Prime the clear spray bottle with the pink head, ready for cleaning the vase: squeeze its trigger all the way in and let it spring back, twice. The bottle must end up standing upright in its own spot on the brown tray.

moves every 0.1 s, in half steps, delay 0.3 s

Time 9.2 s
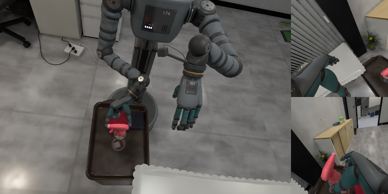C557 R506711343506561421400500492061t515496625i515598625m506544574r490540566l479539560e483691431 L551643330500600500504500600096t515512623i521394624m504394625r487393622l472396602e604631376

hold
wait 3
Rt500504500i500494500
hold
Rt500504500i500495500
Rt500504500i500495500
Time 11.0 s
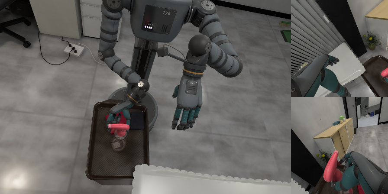C557 R507714340506562421400500493042t515508625i516585625m506544574r490540566l479539560e485690428 L550643331500600500504500600096t515512623i521394624m504394625r487393622l472396602e604631376

Rt500503500
Rt500499500i500498500
Rt500508499i500489500m500500499r500500499l500500499
Rt501517498i501480499m500500497r500500497l501500497
Rt501524496i501475497
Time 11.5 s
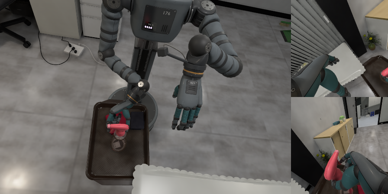C557 R507714340506562421400500493040t515510625i515587625m506544574r490540566l479539560e485690428 L551643331500600500504500600096t515512623i521394624m504394625r487393622l472396602e604631376

Rm500500497r500500497
Rt501526495i502477495m500500497r500500497l501500498
Rt502525495i503477495m500500497l500500498
Ri503477495m500500497r500500497l500500498
Rm500500497r500500497l500500498
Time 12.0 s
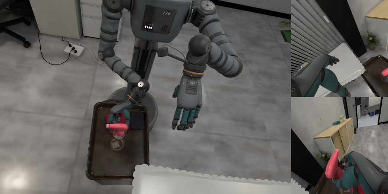C557 R507714340506562422400500493028t515517624i515578625m506544571r490540563l479539557e485690428 L551643331500600500504500600096t515512623i521394624m504394625r487393622l472396602e604631376

Rm500500497l500501498
Rm500500497r500501497l500501498
hold
Rt501515497i502485497r500500499
Rt500504500i500496500m500500501r500499501l500500501
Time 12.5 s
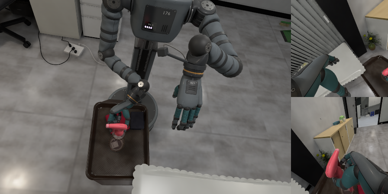C557 R507714340506562421400500493026t515519624i515577625m506544566r491540559l479540553e485690428 L551643331500600500504500600096t515512623i521394624m504394625r487393622l472396602e604631376

Rt500499500i500501500
Rt500499500i500501500
Rt500501500i500497500
Rt500503500i500496500
Rt501498500i501500500m500500502r500500502l500500501
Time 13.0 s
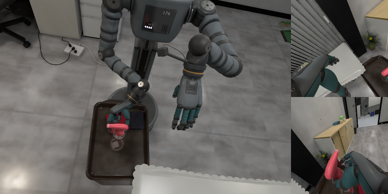C557 R506714340506561421400500493036t514513625i515584625m506544566r491540559l478540553e485690428 L550643331500600500504500600096t515512623i521394624m504394625r487393622l472396602e604631376

Rt501492499i500507500m500500505r500500503l500499504
Rt501490499i500509500m500500506r500499503
Ri500508500m500500506r500500502l501499504
Rt500497500i500501500r500500502
Rr500500502
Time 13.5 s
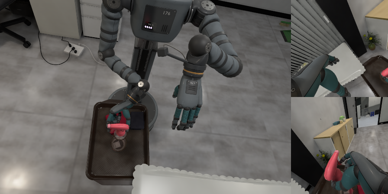C557 R507714340506562421400500493048t515505624i515591625m506544570r491539561l478539556e485690428 L551643331500600500504500600096t515512623i521394624m504394625r487393622l472396602e604631376

Rt500506501i500496500m500500501r499501504l500500502
Rt500507500i500495500l500500501
Rt500506500i500495500
Rt500505500i500495500
Rt500505500i500495500
